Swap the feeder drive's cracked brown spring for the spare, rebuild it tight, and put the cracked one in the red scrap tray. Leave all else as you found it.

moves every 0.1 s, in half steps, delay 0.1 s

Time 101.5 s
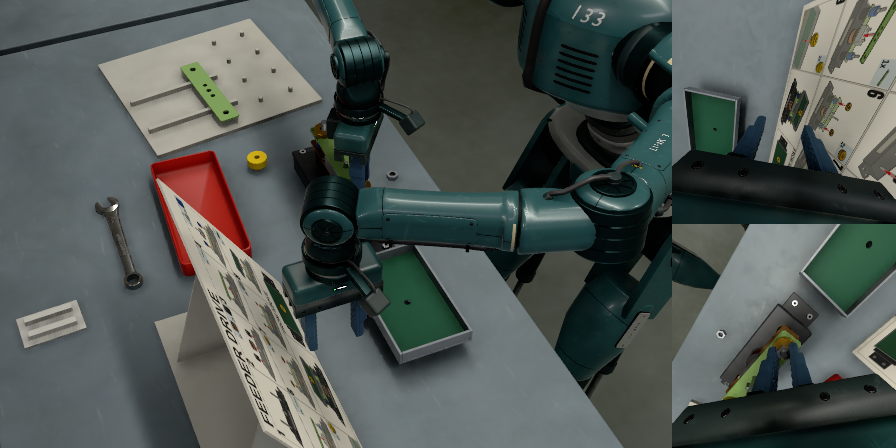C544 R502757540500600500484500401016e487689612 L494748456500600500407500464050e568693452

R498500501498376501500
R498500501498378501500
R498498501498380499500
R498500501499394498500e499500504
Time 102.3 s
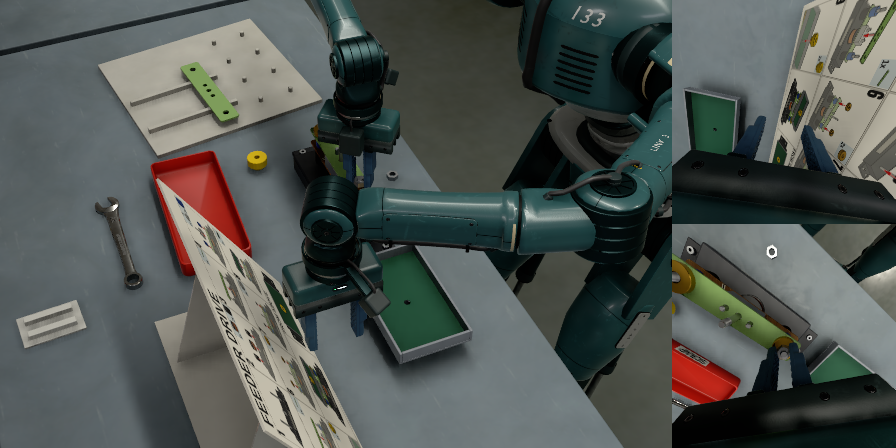C544 R502757540500600500596500471021e486691613 L494748456500600500407500464050e568693452

hold
hold
R500500500500508500500
R500500500501548502500
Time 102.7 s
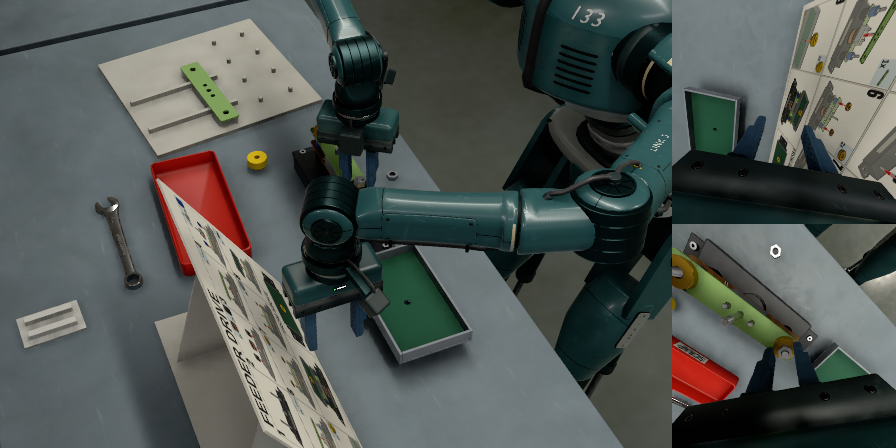C544 R502757540500600500595500470026e486691613 L493748456500600500407500464050e568693452

R500500500501592502500
R500500500502614499500
R500500500502620499500
R500500500500620500500e502486499
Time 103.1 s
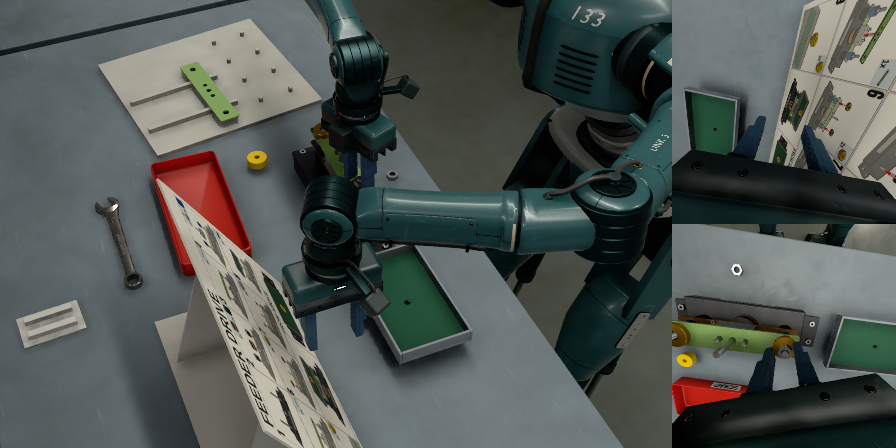C544 R502757540500600500549500413026e486690613 L493748456500600500407500464050e568693452

R502500499500620500500
R500498500500620500500
R500500500502620499500
R500500500502622499500
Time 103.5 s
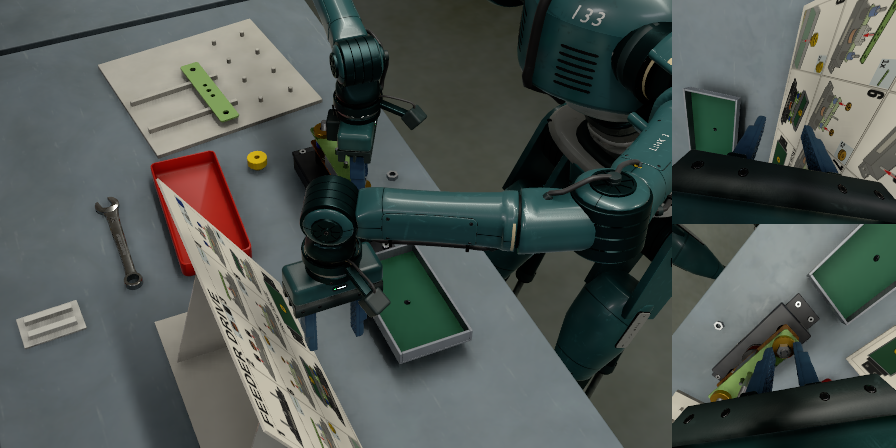C544 R502757540500600500465500406026e487688613 L493748456500600500407500464050e568693452

R500500500502620499500e502488499
R500500500500620500500
R499500498501620502500
R500500500502620501500
